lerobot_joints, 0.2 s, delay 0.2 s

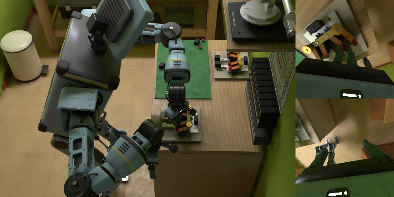R joints 108 87 -69 133 -80 101 -133, 329 -383 221, 0 0 -100, 0 -100 0, 110. L joints 112 1 -102 91 -92 78 -134, 419 -72 69, 0 -1 -100, -70 -71 0, 14. Torso joints 428. Base. Camera 417 -1182 1563, -7 64 -76, 100 5 -5
{"right_j1.pos": 107.8, "right_j2.pos": 87.3, "right_j3.pos": -68.8, "right_j4.pos": 133.4, "right_j5.pos": -80.1, "right_j6.pos": 100.8, "right_j7.pos": -133.0, "right_grip.pos": 100, "left_j1.pos": 112.3, "left_j2.pos": 1.2, "left_j3.pos": -102.1, "left_j4.pos": 91.1, "left_j5.pos": -92.4, "left_j6.pos": 77.6, "left_j7.pos": -134.4, "left_grip.pos": 13, "t1.pos": 427.5, "forward.pos": 0.0, "left.pos": 0.0, "turn_left.pos": 0.0}

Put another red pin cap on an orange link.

{"right_j1.pos": 107.7, "right_j2.pos": 87.2, "right_j3.pos": -68.8, "right_j4.pos": 133.2, "right_j5.pos": -80.1, "right_j6.pos": 100.8, "right_j7.pos": -133.1, "right_grip.pos": 100, "left_j1.pos": 111.1, "left_j2.pos": 0.8, "left_j3.pos": -103.0, "left_j4.pos": 90.0, "left_j5.pos": -93.3, "left_j6.pos": 76.8, "left_j7.pos": -134.8, "left_grip.pos": 0, "t1.pos": 427.3, "forward.pos": -0.1, "left.pos": 0.1, "turn_left.pos": 0.0}
